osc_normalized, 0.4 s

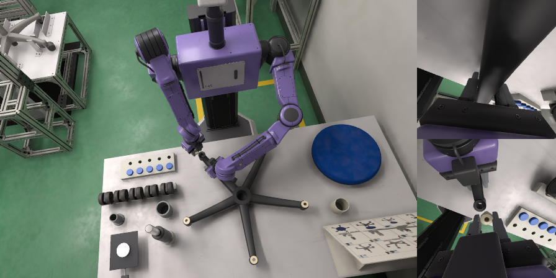R 355 -165 125, -1 -1 -100, 60 -80 1, 28. L 402 -114 27, -45 -33 -83, 59 -80 -1, 36. Base. Camera 862 -68 1211, -45 -3 -89, 13 99 -9

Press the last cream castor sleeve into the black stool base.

[0.003, 0.040, -0.027, 0.000, 0.000, 0.000, 1.00, 0.000, 0.000, 0.000, 0.000, 0.000, 0.000, 1.00, 0.000, 0.000, 0.000]
